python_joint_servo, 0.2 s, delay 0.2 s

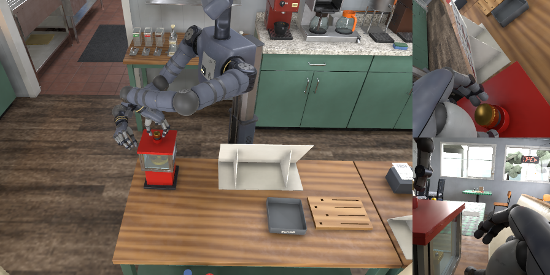R joints 34 15 -39 68 108 -53 -47, 546 54 983, -23 75 -62, 57 62 53, 41, tips 15 19 124, 24 75 125, 6 75 125, -10 40 66, -21 39 60. L joints 97 22 -108 89 118 -105 -144, 444 130 1077, 0 0 -100, 88 -48 0, 42, tips 15 -18 125, 23 -76 126, 7 -75 125, -10 -41 64, -22 -40 58. Torso joints 817. Base. Camera 759 1207 2000, -35 -67 -65, -89 46 1
right.servo_j([0.596, 0.254, -0.675, 1.194, 1.893, -0.929, -0.825])
right.gripper.move(0.041)
right.move_thumb(0.015, 0.019, 0.124)
right.move_index(0.024, 0.075, 0.125)
right.move_middle(0.006, 0.075, 0.125)
right.move_ring(-0.010, 0.040, 0.066)
right.move_little(-0.021, 0.039, 0.060)
left.servo_j([1.689, 0.381, -1.878, 1.545, 2.067, -1.840, -2.510])
left.gripper.move(0.042)
left.move_thumb(0.015, -0.018, 0.125)
left.move_index(0.023, -0.076, 0.126)
left.move_middle(0.007, -0.075, 0.125)
left.move_ring(-0.010, -0.041, 0.064)
left.move_little(-0.022, -0.040, 0.058)
torso.move(0.817)
base.move(0.000, 0.000, 0.000)

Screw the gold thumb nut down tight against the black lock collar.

right.servo_j([0.597, 0.255, -0.675, 1.198, 1.892, -0.928, -0.821])
right.move_thumb(0.015, 0.018, 0.124)
left.servo_j([1.673, 0.485, -1.859, 1.513, 2.222, -1.691, -2.146])
left.gripper.move(0.043)
left.move_ring(-0.010, -0.040, 0.066)
left.move_little(-0.021, -0.039, 0.060)
torso.move(0.816)
